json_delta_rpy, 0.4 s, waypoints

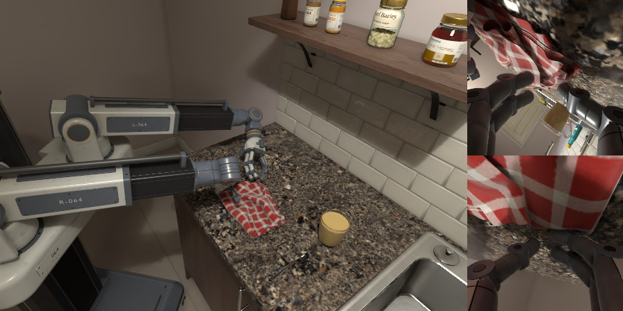R 490 254 25, -16 59 -79, -76 -59 -28, 10, tips 0 -14 146, 12 13 147, -12 13 146. L 601 305 42, 23 -83 -51, 68 51 -53, 24, tips 0 21 145, 12 -20 147, -12 -20 147. Camera 646 -485 744, -14 78 -61, 98 19 2

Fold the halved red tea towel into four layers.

{"right": {"position": {"x": -0.6, "y": -1.7, "z": 5.5}, "rotation": {"roll": -0.2, "pitch": 0.1, "yaw": 0.1}, "grip": 0.13, "thumb": {"thumb_x": 0.0, "thumb_y": -0.7, "thumb_z": 0.0}, "index": {"index_x": 0.0, "index_y": 11.3, "index_z": 3.6}, "middle": {"middle_x": 0.0, "middle_y": 0.4, "middle_z": 0.1}}, "left": {"position": {"x": 1.4, "y": 0.3, "z": 2.2}, "rotation": {"roll": 6.1, "pitch": 0.6, "yaw": -2.4}, "grip": 0.13, "thumb": {"thumb_x": 0.0, "thumb_y": -3.0, "thumb_z": -0.5}, "index": {"index_x": 0.0, "index_y": 3.0, "index_z": -0.5}, "middle": {"middle_x": 0.0, "middle_y": 3.5, "middle_z": -0.5}}}
